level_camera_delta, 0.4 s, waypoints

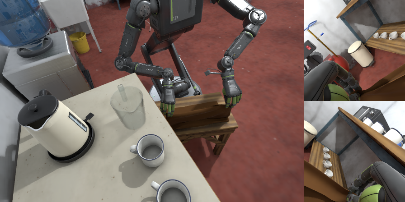R 16 717 507, -13 87 -47, 5 -47 -88, 0, tips 17 41 123, 21 55 126, 5 55 125, -12 48 121, -27 50 110. L 330 713 539, 3 96 -27, -10 27 96, 0, tips 13 -43 122, 22 -54 126, 4 -55 125, -12 -48 122, -28 -51 109. Camera 1375, -9 76 65, 99 12 0

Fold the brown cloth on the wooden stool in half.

R505489451476499513500t503534480i499478489m499489495r500500500l500500500 L506489450491500499500t506468482i497522489m501511495r500500500l500499500
